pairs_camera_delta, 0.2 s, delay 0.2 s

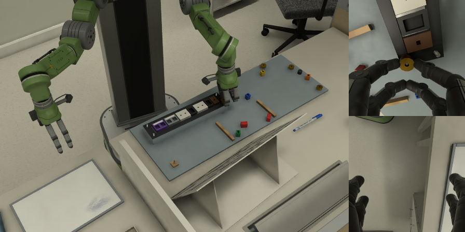R -403 59 1356, 2 67 74, 60 59 -55, 126, tips 18 -74 147, 18 74 147, -18 74 147, -18 -74 147. L 202 -67 1492, 15 64 76, -23 -72 65, 17, tips 19 16 145, 18 -17 145, -18 -6 143, -18 5 143. Base. Camera 1129, -2 -67 -74

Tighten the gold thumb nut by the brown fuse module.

R: position x=+0 y=+0 z=+0 index index_x=+0 index_y=+0 index_z=+0 middle middle_x=+0 middle_y=+0 middle_z=+0 ring ring_x=+0 ring_y=+0 ring_z=+0 | L: position x=-5 y=+11 z=-10 rotation rx=+0.7 ry=+37.3 rz=+41.2 grip=-14 thumb thumb_x=+0 thumb_y=-1 thumb_z=+0 index index_x=+0 index_y=+2 index_z=-1 middle middle_x=+0 middle_y=+1 middle_z=+0 ring ring_x=+0 ring_y=-1 ring_z=-1 | base forward=+0 left=+0 turn_left=+0.0
